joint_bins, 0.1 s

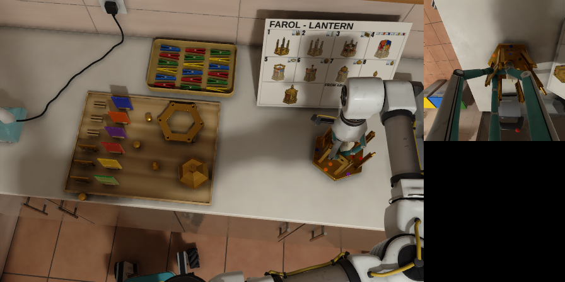R joints 66 93 -70 79 -96 93 -141, 349 -674 1032, -14 -10 -98, 62 -78 -1, 0, tips 0 -8 198, 3 4 198, -5 4 198. Torso joints 461. Base. Camera 63 -264 2041, 36 -6 -93, -16 -99 0

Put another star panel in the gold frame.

127 130 127 127 134 123 125 9 128 128 128 128 128 128 128 128 128 128 128 128 128
